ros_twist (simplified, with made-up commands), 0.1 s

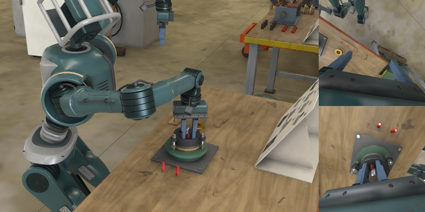R 435 -153 101, 0 0 -100, -99 -13 0, 24. L 325 328 295, 0 0 -100, 0 100 0, 110. Base. Camera 371 -1418 822, -3 90 -44, 100 4 2

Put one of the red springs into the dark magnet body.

right_twist: {linear: {x: 0.000, y: 0.000, z: 0.100}, angular: {x: 0.00, y: 0.00, z: 0.00}}
right_gripper: {position: 0.024}
left_twist: {linear: {x: 0.000, y: 0.000, z: 0.000}, angular: {x: 0.00, y: 0.00, z: 0.00}}
left_gripper: {position: 0.110}
cmd_vel: {linear: {x: 0.000, y: 0.000}, angular: {z: 0.00}}
